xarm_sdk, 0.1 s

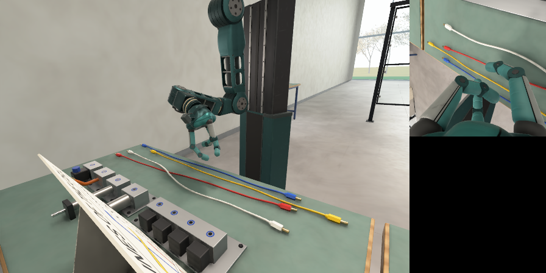R 251 190 135, -14 47 -87, 18 -86 -49, 37, tips 0 29 106, 22 13 152, -22 13 152. Base. Camera 540 733 387, -41 -86 -30, -89 44 -4
arm.set_servo_cartesian([251.1, 190.2, 135.3, -150.9, 1.9, 12.8])
arm.set_gripper_position(212)
arm.move_thumb(0.0, 29.0, 106.3)
arm.move_index(22.2, 12.8, 152.4)
arm.move_middle(-22.2, 12.8, 152.4)
base.move(0.0, 0.0, 0.0)

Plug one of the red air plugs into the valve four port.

arm.set_servo_cartesian([212.2, 249.5, 139.2, -146.2, 1.6, 21.4])
arm.move_thumb(0.0, 29.0, 105.9)
arm.move_index(22.1, 12.8, 152.1)
arm.move_middle(-22.1, 12.8, 152.1)
base.move(-0.1, 0.0, 0.0)
